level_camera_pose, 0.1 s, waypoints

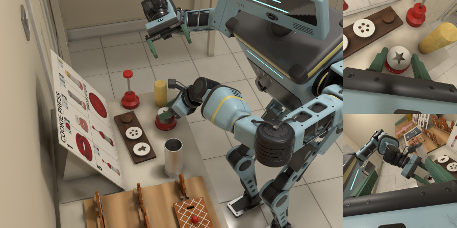R -4 885 1201, 30 18 -94, -92 32 -24, 110. L -24 1073 1090, -62 72 30, 43 0 90, 54. Base. Camera 1135, 0 71 71, 100 1 0
R499721550530518406408532476110 L494768522438572530543500590054 B500500500

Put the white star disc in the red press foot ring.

L494771523437572529542500591050
